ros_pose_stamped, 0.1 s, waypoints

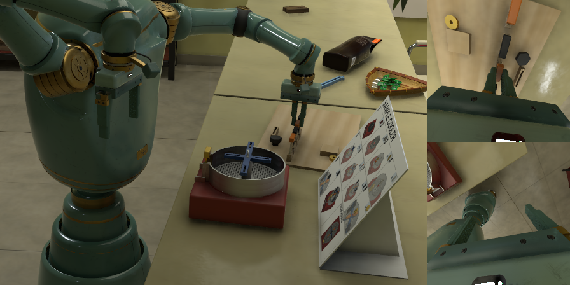R 280 -337 310, 0 0 -100, 0 -100 0, 110. L 473 375 83, 0 0 -100, -99 -13 0, 12. Base. Camera 958 -1521 897, -33 84 -42, 92 39 5
right_pose: {position: {x: 0.2795, y: -0.3375, z: 0.3097}, orientation: {x: -1.000, y: -0.001, z: 0.001, w: 0.000}}
right_gripper: {position: 0.1100}
left_pose: {position: {x: 0.4728, y: 0.3752, z: 0.0828}, orientation: {x: -0.753, y: 0.658, z: 0.001, w: 0.002}}
left_gripper: {position: 0.0119}
base: {forward: 0.0000, left: 0.0000, turn_left: 0.000}

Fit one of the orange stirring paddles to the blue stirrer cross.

right_pose: {position: {x: 0.2796, y: -0.3377, z: 0.3097}, orientation: {x: -1.000, y: -0.001, z: 0.001, w: 0.001}}
left_pose: {position: {x: 0.4728, y: 0.3751, z: 0.1077}, orientation: {x: -0.753, y: 0.658, z: 0.000, w: 0.002}}
left_gripper: {position: 0.0000}
base: {forward: 0.0002, left: -0.0003, turn_left: -0.001}
